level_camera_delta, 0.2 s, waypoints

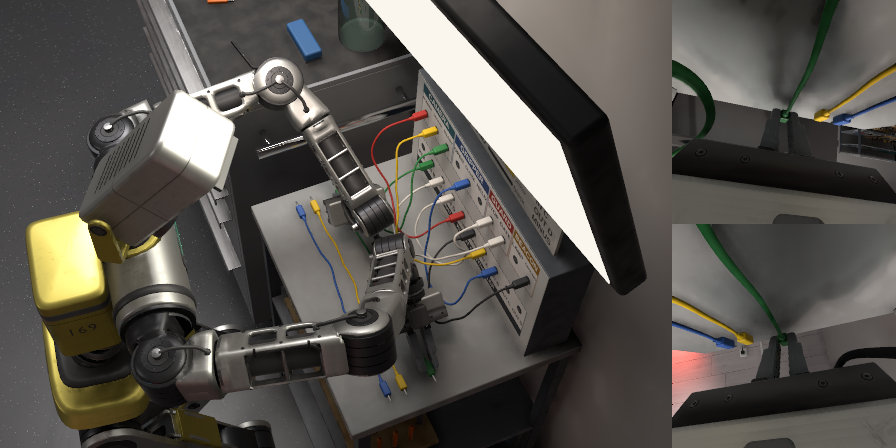R 145 1574 777, 29 67 -69, 92 -1 38, 12. L -4 1576 1143, -27 67 69, -93 0 -36, 12. Base. Camera 1603, -1 83 56, 100 1 0

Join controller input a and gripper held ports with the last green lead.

R493478500500491500488 L492482500500509500488 B500500500
